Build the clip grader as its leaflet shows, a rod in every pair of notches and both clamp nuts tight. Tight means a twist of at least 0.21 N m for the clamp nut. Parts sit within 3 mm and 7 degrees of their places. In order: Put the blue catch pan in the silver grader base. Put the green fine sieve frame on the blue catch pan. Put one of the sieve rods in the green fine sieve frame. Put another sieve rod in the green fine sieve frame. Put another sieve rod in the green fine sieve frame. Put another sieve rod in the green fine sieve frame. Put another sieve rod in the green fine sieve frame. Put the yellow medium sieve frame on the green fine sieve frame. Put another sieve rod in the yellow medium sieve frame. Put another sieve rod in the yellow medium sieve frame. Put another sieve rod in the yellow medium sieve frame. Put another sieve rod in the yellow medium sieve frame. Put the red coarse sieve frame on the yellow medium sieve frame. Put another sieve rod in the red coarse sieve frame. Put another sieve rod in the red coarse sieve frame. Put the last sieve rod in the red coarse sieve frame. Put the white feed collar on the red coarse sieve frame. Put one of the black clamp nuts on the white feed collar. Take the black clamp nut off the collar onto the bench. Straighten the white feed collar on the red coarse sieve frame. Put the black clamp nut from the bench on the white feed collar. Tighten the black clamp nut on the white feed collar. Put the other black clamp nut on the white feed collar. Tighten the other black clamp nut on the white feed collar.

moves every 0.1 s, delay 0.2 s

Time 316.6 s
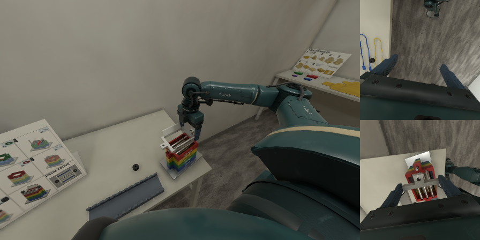C540 R510600346499600501561501421091e583548333 L388591190500600501553501415110e430541130 E468540

R500500500500499500500
hold
hold
hold
hold
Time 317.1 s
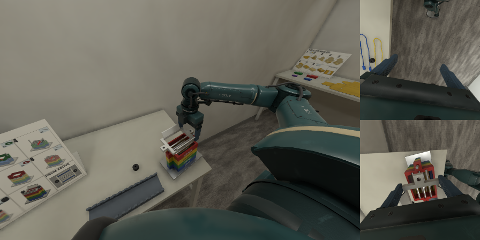C540 R509600346499600501564502423091e583548333 L388591190500600501553501415110e430541130 E468540

hold
R503501502
R507503505499499500500
R508504507
R507504506
R504504504500499500500
R502504502
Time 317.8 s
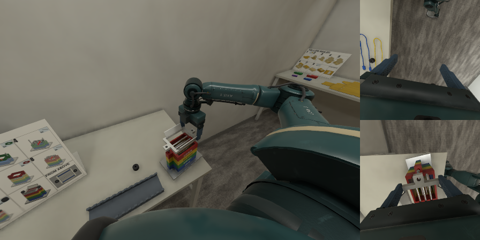C540 R513602349499600500565501424091e585548332 L388591190500600501553501415110e430541130 E468540

R501504502
R502504502
R501504501
R500504500
R500503500
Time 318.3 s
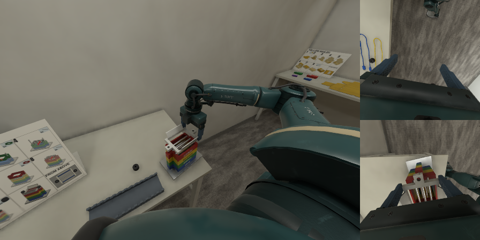C540 R513604350499600500565501424091e586549331 L388591190500600501553501415110e430541130 E468540

hold
hold
hold
R500502499
R500504499
R500505500
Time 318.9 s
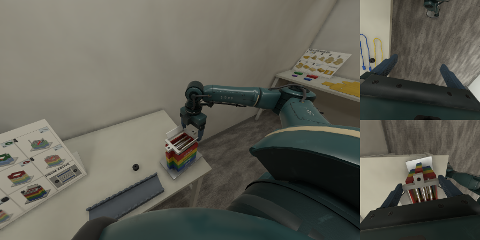C540 R513605349499600500565501424091e586549331 L388591190500600501553501415110e430541130 E468540

R500503500
R500502500
hold
hold
hold
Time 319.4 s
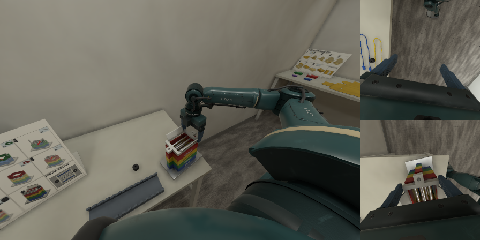C540 R513607349499600500565501424091e586550331 L388591190500600501553501415110e430541130 E468540

hold
R500500500500501500500
R500501500
R500503499
R500504499
R500504500
R500504500
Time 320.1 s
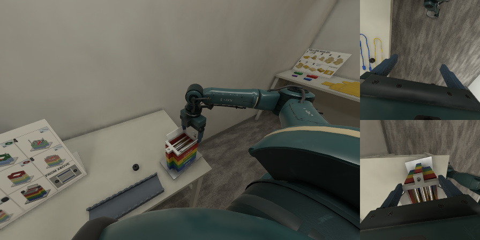C540 R513608349499600500564501424091e586550331 L388591190500600501553501415110e430541130 E468540

R500504500
R500504500
hold
hold
R500500500500500500519
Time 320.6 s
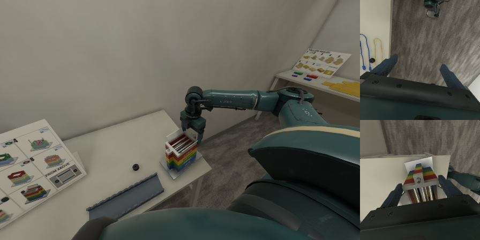C540 R513610349499600501565501424091e586551331 L388591190500600501553501415110e430541130 E468540

hold
hold
hold
R500499500
R500492500
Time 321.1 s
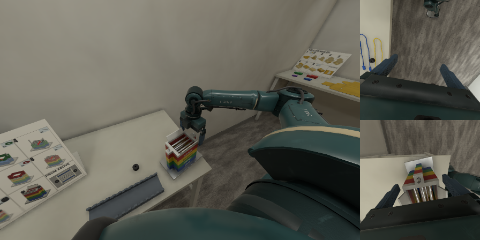C540 R513610349499600501565501424110e586551331 L388591190500600501553501415110e430541130 E468540

R500483500
R500474500
R500470500
R500475500
R500483500
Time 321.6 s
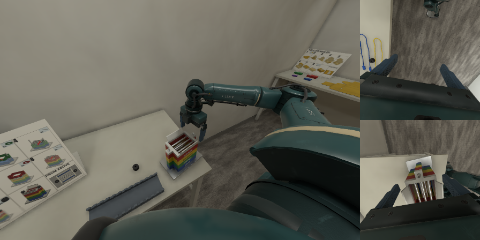C540 R513600349499600501565501424110e586548331 L388591190500600501553501415110e430541130 E468540

R500492500
hold
hold
R491499497500496500460
R480498493500492500460e485499509
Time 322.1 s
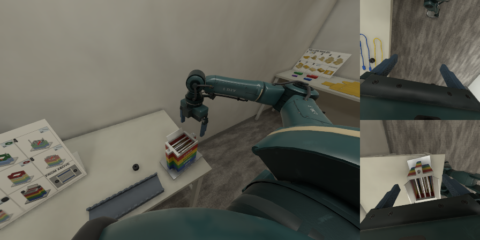C540 R513595349499600500565501424109e586547332 L388591190500600501553501415110e430541130 E468540

R469497490500487500460e473498514
R461496488500483500460
R458496487500481500463
R456496486500481500500
R458497486500481500500
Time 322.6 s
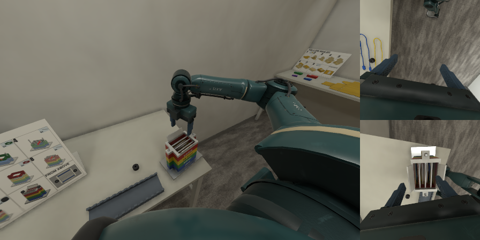C540 R494593343499600500584501446064e570547339 L388591190499600501553501415110e430541130 E468540

R458499486500481501500
R459502486500482501500
R459504486500482500500
R459508486500481500500
R460513486500481501500
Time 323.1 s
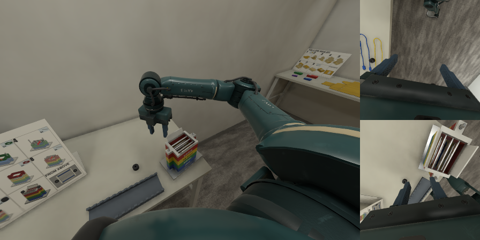C540 R474593337499600499597501475050e547548343 L388591190499600501553501415110e430541130 E468540

R462520486500481501500
R464526487500481501500
R468532491501481501500
R474536494501481500500
R480539496500481500500
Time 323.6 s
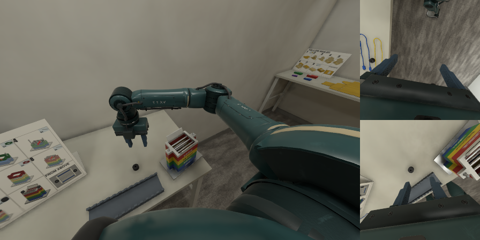C540 R454605331499600499599501512050e527553340 L388591190499600501553501415110e430541130 E468540

R484541497500482501500
R490542499500483501500
R494539500500484501500
R496530500500488501500
R498520501500494500500
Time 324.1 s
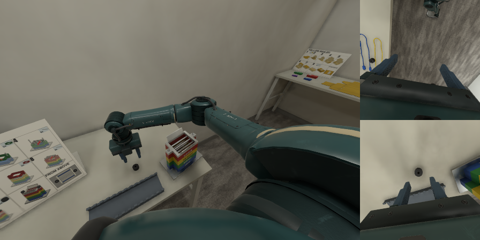C540 R447627330499600499590501544050e519562336 L388591190499600501553501415110e430541130 E468540

R499510501
R500503500
hold
hold
hold
hold
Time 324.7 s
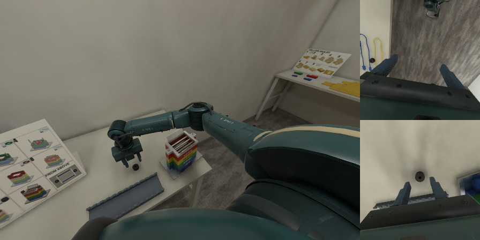C540 R446632330499600498587501549050e518565334 L388591190500600501553501415110e430541130 E468540

hold
R500503500500496500500
R499507500500493500500
R499514500500491500500
R500520501500491500500
R500520500500494501500
R500516499
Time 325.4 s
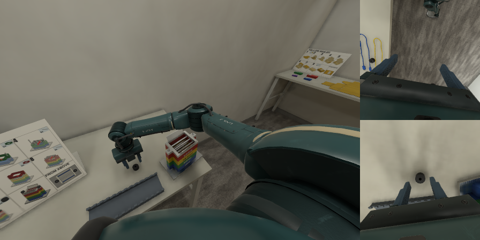C540 R446638330499600498581501559050e517567333 L388591190500600501553501415110e430541130 E468540

R500509499
hold
hold
hold
R500489500
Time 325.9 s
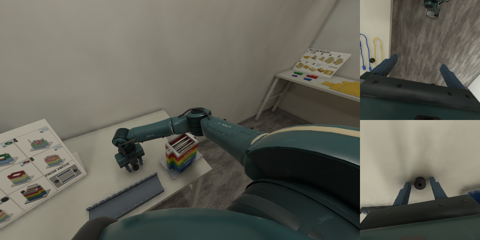C540 R446643330499600498579502561050e517569332 L388591190500600501553501415110e430541130 E468540

R500478500501500499500
R499476500
R499481500
R500489500
hold
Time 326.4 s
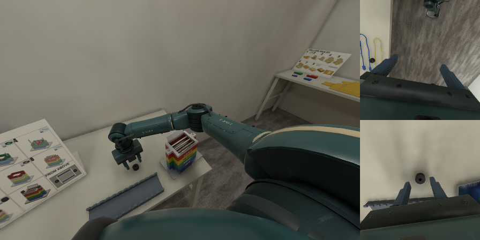C540 R446634330499600499579501561050e518565334 L388591190500600501553501415110e430541130 E468540

hold
hold
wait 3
R500506500
R500513500
R501519501
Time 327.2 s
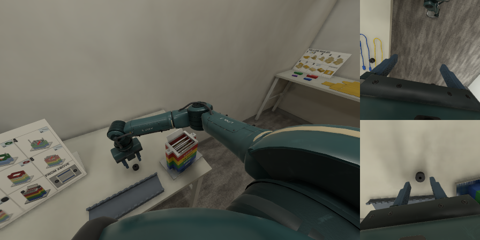C540 R446634330499600499579501561050e518565334 L388591190500600501553501415110e430541130 E468540

R501520501
R501517500
R500511500
hold
R500501500
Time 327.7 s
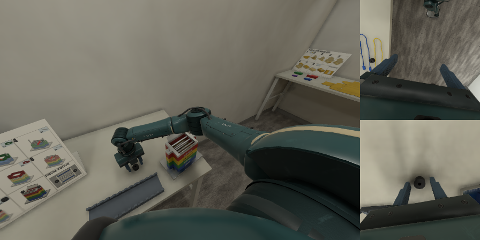C540 R446642330500600499579501561050e517569332 L388591190500600501553501415110e430541130 E468540

hold
R500500500
R500500500499501500474
hold
R500500500500500500500
hold
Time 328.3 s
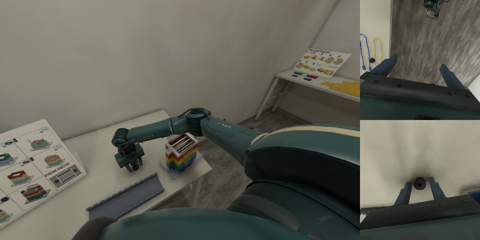C540 R446643330500600498580501560033e517569332 L388591190500600501553501415110e430541130 E468540

hold
hold
R500498500500500500495
R500489499
R501478500500499500500
R506466504500493500500
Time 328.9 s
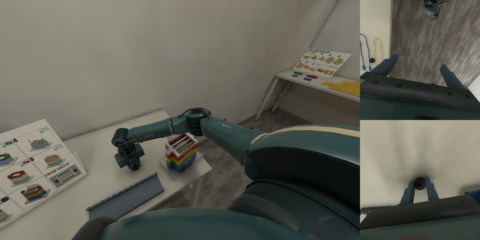C540 R446641330499600499580501560028e517568333 L388591190500600501553501415110e430541130 E468540

R512458508500486500500
R518454512500478500500
R523455515500471500500
R527458517499468500500
R530460518499467500500
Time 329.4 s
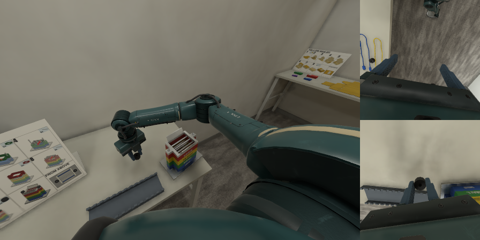C540 R455616336499600499551501586028e527557340 L388591190500600501553501415110e430541130 E468540

R532463517500467499500
R534465517500468499500
R538468517500468500500
R541472516500467500500
R544477516500467499500
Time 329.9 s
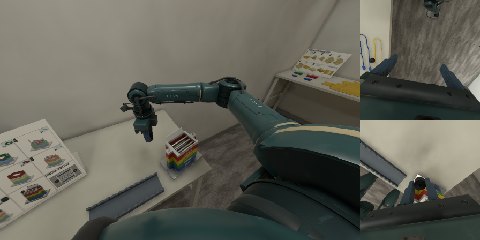C540 R471599346500600499498501600028e546546343 L388591190500600501553501415110e430541130 E468540

R546481515499467499500
R548487515499467500500e545490492
R549492515500468500500
R551499514500467500500
R550507513500467499500
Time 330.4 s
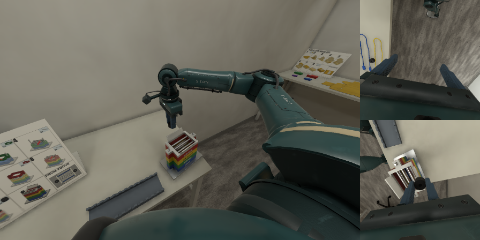C540 R496589354500600499441501580028e570540339 L388591190500600501553501415110e430541130 E468540

R546516512500469499500
R538522510500472500500
R523522506500479500500
R510518502500488500500
R502510501500495499500
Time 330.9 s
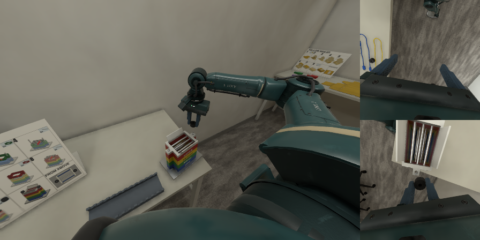C540 R516598359501600499408501540028e587543331 L388591190499600501553501415110e430541130 E468540

hold
R500500500
hold
hold
hold
hold
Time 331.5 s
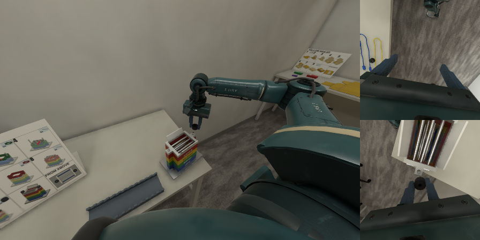C540 R517600359502600499406502535028e588544331 L388591190500600501553501415110e430541130 E468540

R498501495
R496503490
R495504489501499501500
R495504490
R497504494
R499505498
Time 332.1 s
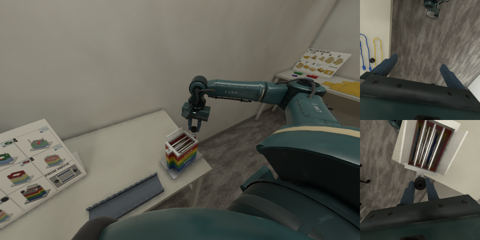C540 R515602355501600500406501535028e588544330 L388591190500600501553501415110e430541130 E468540

R500504499
R500502498
R499501499
hold
R499502501
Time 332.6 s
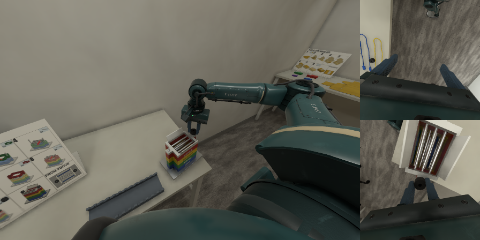C540 R515603354501600500406501535028e588545330 L388591190500600501553501415110e430541130 E468540

R500504501
R500505501
R500505501
hold
hold
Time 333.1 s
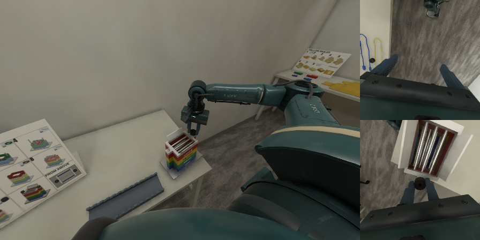C540 R515605355501600500406501535028e588545331 L388591190499600501553501415110e430541130 E468540

hold
R499501501500523500500
R499501501500545500500
R499500501500552500500e501498500
R499500501500553500500
R499500501500554500500
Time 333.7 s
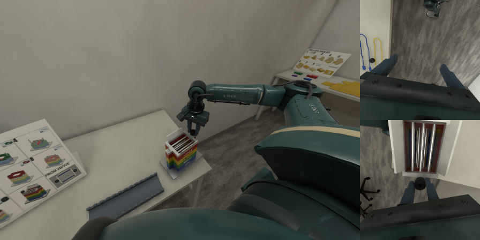C540 R515605355501600499428501570028e587545331 L388591190500600501553501415110e430541130 E468540

R499500501500553500500
R499500501500553500500
R499500501500553501500
R499500500500552501500e500498500
R500500500500554500500
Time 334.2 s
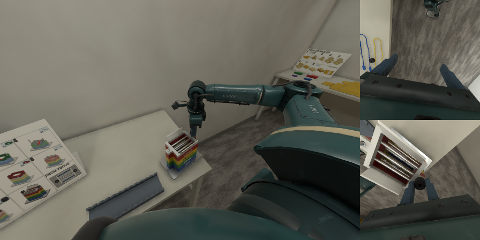C540 R517605354500600499520501598028e587546331 L388591190499600501553501415110e430541130 E468540

R500500500499553500500
R500500500499554500500
R499500500500553500500
R499500500500552500500
R499500500500552501500e500497500
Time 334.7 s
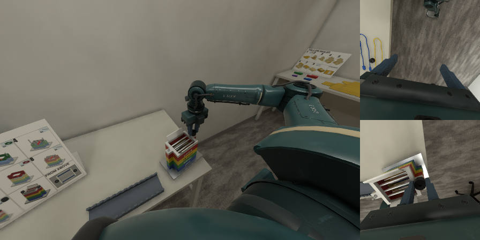C540 R517605353499600499594502535028e587546331 L388591190500600501553501415110e430541130 E468540

R499500500500552500500
R499500500500553500500
R499500500500554501500
R499500500500553501500
R499500500500553500500
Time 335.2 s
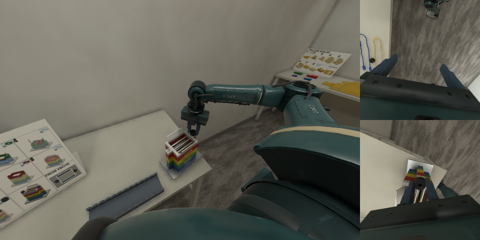C540 R516605352499600500580501440028e587546331 L388591190499600501553501415110e430541130 E468540

R499500500500552500500
R500500500500549500500
R500500500500531500500
hold
hold
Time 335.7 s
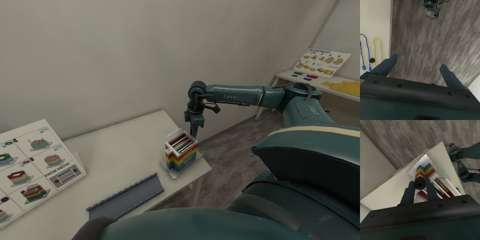C540 R515605352499600502500502400027e588547330 L388591190500600501553501415110e430541130 E468540

hold
R499500500500500500515
R499500500500500500510
hold
hold
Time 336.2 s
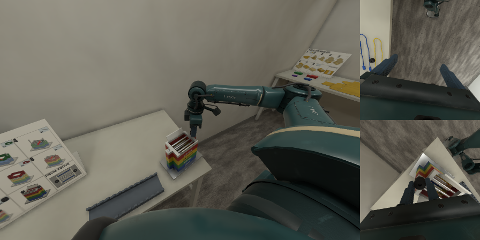C540 R515605352499600502496501400037e587547330 L388591190500600501553501415110e430541130 E468540

R501500500500488500500e501495500
R500500500500467500500
R500500500500453500500
R500501500500449500500
R500500500500449500500
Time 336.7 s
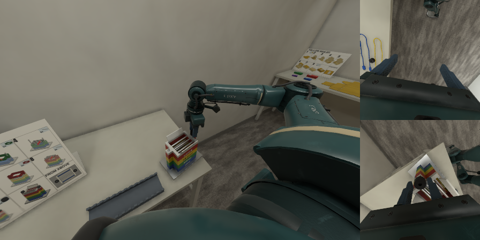C540 R515605352499600501538502407037e587546331 L388591190500600501553501415110e430541130 E468540

R500500500500448500500
R499500500500448500500
R499500500500448500500
R500500500500449500500e501497500
R500500500500448500500
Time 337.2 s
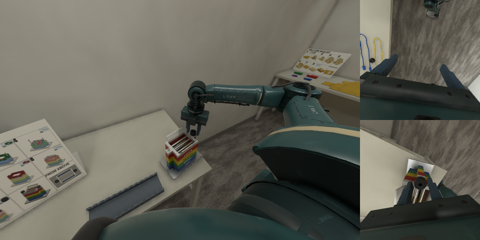C540 R517605352498600500598502479037e587547331 L388591190500600501553501415110e430541130 E468540

R500499500501447501500
R500500500500448501500
R500500500500448500500
R500500500500448500500
R500500500501448500500e500498500
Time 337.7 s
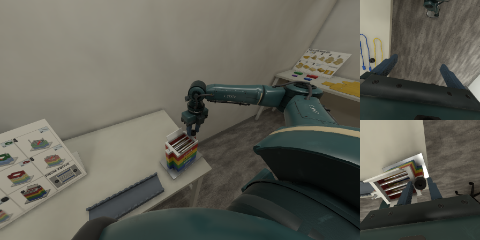C540 R517605354499600498564502577037e587546331 L388591190500600501553501415110e430541130 E468540

R500500500501448500500
R500501500500448500500
R500501500500448500500
R500500500500448500500
R500500500500448500500e501497500
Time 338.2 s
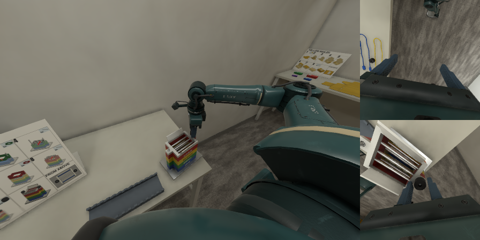C540 R516606355500600499472501596037e587546331 L388591190500600501553501415110e430541130 E468540

R500500500500448500500
R500500500500448500500
R501500500500448500500
R501500500500448500500
R500500500500448500500
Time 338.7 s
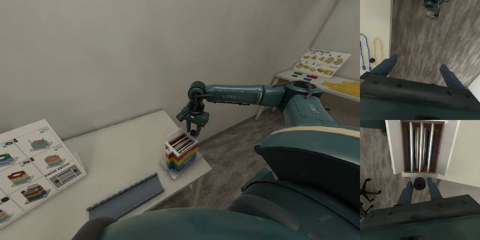C540 R515606355501600500408501539037e587546331 L388591190500600501553501415110e430541130 E468540

R499500500500448500500e499497501
R499500500500449500500
R499500500501448500500
R500500500501459500500
R500500500500481500500
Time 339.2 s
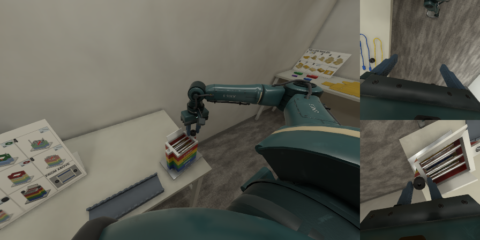C540 R514606353501600501416501446037e587545331 L388591190500600501553501415110e430541130 E468540

hold
hold
R500500500500500500487
hold
hold
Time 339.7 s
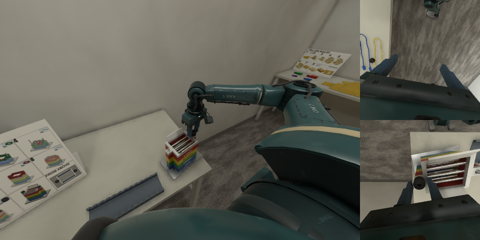C540 R514606353500600501427501432031e587545331 L388591190500600501553501415110e430541130 E468540

hold
R499500499500504500500
R499500499500522500496
R500500499499541500500
R500500499499550501500e500497500
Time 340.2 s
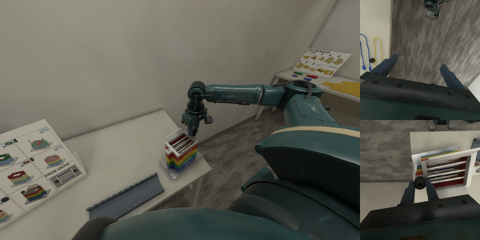C540 R514606353501600501418502443027e587545331 L388591190499600501553501415110e430541130 E468540

R499500499500553500500
R499500499500553500500
R499500499500552501500
R499500499500552501500
R499500499500552501500
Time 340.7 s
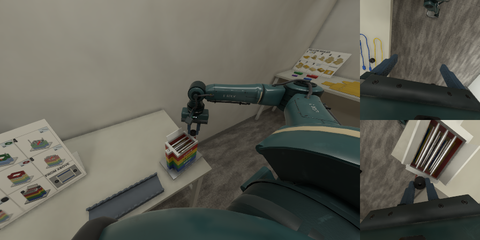C540 R515606355502600500406501535027e587545331 L388591190499600501553501415110e430541130 E468540

R498500499500553501500
R498500499500553501500
R498500499500552501500e500499500
R497500500500552501500
R497500500500552501500
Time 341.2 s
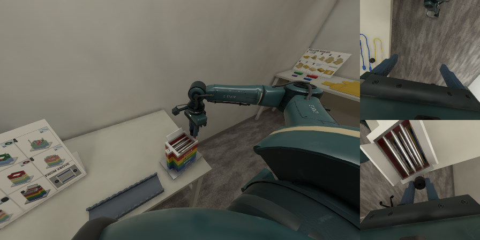C540 R517606355501600499477501597027e587546331 L388591190499600501553501415110e430541130 E468540

R497500500500552501500
R497500500500553501500
R497500500500553501500e501497500
R498500500500552501500
R498500500500552501500
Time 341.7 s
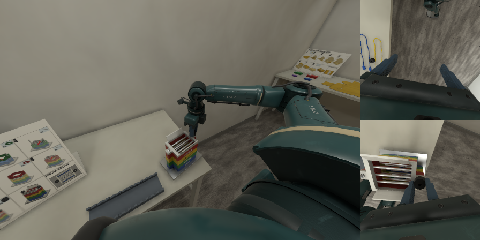C540 R518606353499600499568502574027e587546331 L388591190499600501553501415110e430541130 E468540

R498500501500553500500
R498500501500553500500
R498500501500552501500
R498500501500552500500
R499500501500553500500
